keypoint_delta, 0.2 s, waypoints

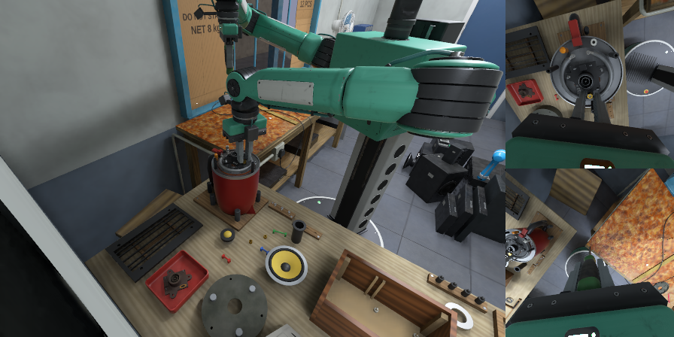R -78 200 876, 0 100 0, -22 0 97, 29. L -11 380 549, 0 100 0, 86 0 50, 15. Base. Camera 602, 2 61 79, 100 -4 0

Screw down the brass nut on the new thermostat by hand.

R500500500494499528507500472 L501504499501500501501500500 B500500500
